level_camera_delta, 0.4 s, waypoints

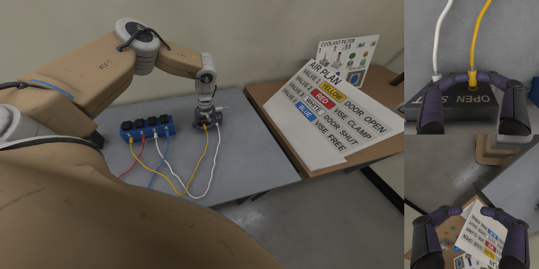R 441 238 85, 0 100 1, -86 0 51, 30, tips 0 -24 130, 0 23 130. L 15 534 418, 3 99 -11, -97 0 -26, 8, tips 0 14 130, 0 -11 129. Base. Head 31 54. Camera 567, 0 81 58, 100 0 0

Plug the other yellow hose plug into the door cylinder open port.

R500500499t500499500i500501500 L497499513500500500492t500484491i500524481 B500500500 E499500
